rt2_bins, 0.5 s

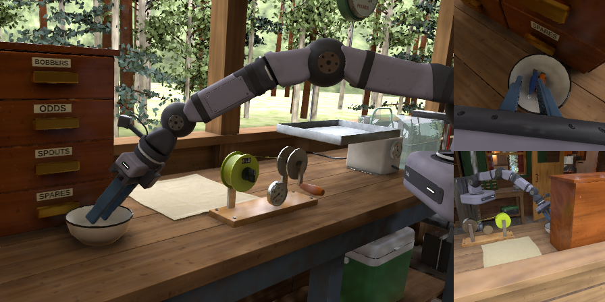R 795 -11 65, 61 -3 -79, -23 -96 -15, 33. Camera 484 834 398, 5 -98 -20, -100 -7 6

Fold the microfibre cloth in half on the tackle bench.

0 82 74 150 128 165 97 195
